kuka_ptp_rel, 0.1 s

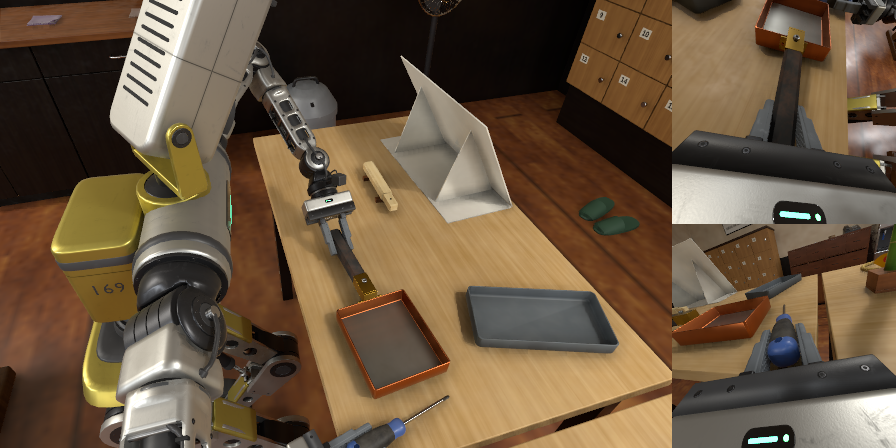R joints 32 90 -113 128 -99 -67 -35, 288 -286 22, 94 35 -6, 35 -94 0, 33. L joints -63 111 26 130 -22 13 -97, 320 133 35, 16 -80 -57, -98 -20 0, 29. Torso joints 295. Base. Camera 177 -550 732, 14 73 -67, 98 -18 1

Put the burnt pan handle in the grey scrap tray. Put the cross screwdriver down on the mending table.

R: PTP_REL {A1 -0.06, A2 -0.32, A3 0.00, A4 -0.40, A5 0.02, A6 -0.13, A7 0.10}
R: GRIP(0.0)
L: GRIP(0.0)
